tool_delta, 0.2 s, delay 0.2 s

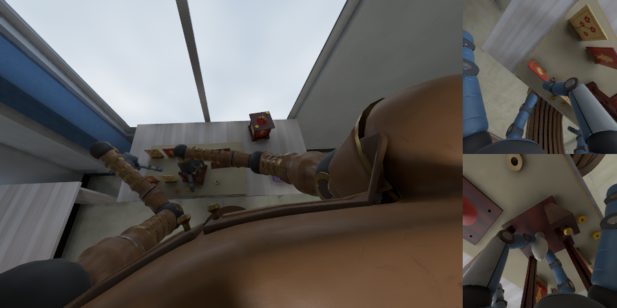R -262 1008 365, 0 100 0, -99 0 -11, 32, tips 0 -26 179, 146 0 158, 0 26 179, -146 0 158. L -559 876 305, 0 100 0, -4 0 100, 24, tips 0 22 179, 145 0 158, 0 -21 179, -145 0 158. Camera 1847, 0 90 44, 100 0 0

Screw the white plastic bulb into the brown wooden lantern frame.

R500500501500500536483t500507496i490500508m500489494r510500508 L500500500500500500499t500500500i500500500m500500500r500500500
